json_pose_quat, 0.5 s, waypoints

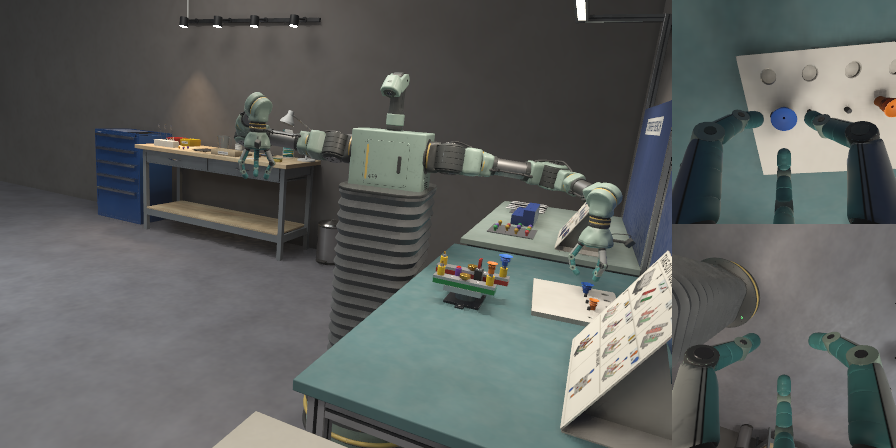R 283 -420 270, 0 0 -100, 1 -100 0, 63, tips 0 -39 147, 34 20 147, -34 20 147. L 166 702 79, -1 1 -100, 92 40 0, 53, tips 0 35 147, 30 -18 146, -30 -17 146. Base. Camera 1818 453 513, -92 -33 -23, -36 93 7
{"right": {"position": [0.283, -0.420, 0.270], "rotation": [0.000, -1.000, -0.005, 0.001], "gripper": 0.063, "thumb": [0.000, -0.039, 0.147], "index": [0.034, 0.020, 0.147], "middle": [-0.034, 0.020, 0.147]}, "left": {"position": [0.166, 0.702, 0.079], "rotation": [0.005, -0.547, -0.837, 0.000], "gripper": 0.053, "thumb": [0.000, 0.035, 0.147], "index": [0.030, -0.018, 0.146], "middle": [-0.030, -0.017, 0.146]}, "base": [0.000, 0.000, 0.000]}

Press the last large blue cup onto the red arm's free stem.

{"right": {"rotation": [0.001, -1.000, -0.005, 0.001], "gripper": 0.062, "thumb": [0.000, -0.040, 0.147], "middle": [-0.034, 0.019, 0.147]}, "left": {"position": [0.165, 0.703, 0.057], "rotation": [0.005, -0.547, -0.837, -0.001], "index": [0.029, -0.017, 0.146]}}
